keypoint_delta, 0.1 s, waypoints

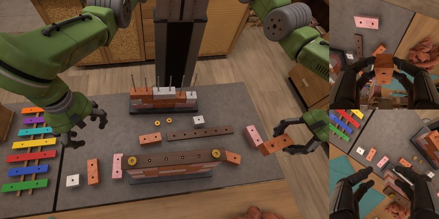R -202 452 179, 0 100 0, 67 0 74, 48, tips 18 -32 147, 18 32 146, -18 33 147, -18 -32 147. L 415 554 186, -40 90 -14, 34 1 -94, 33, tips 19 24 146, 18 -25 146, -18 -25 146, -18 25 146. Base. Camera 782, 2 88 48, 100 -2 0

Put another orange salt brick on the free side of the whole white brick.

R500499501497500496503500502i500500500m500500500r500500500 L416457527491501520504500494t500474488i500538481m500538481r500463482 B500500500
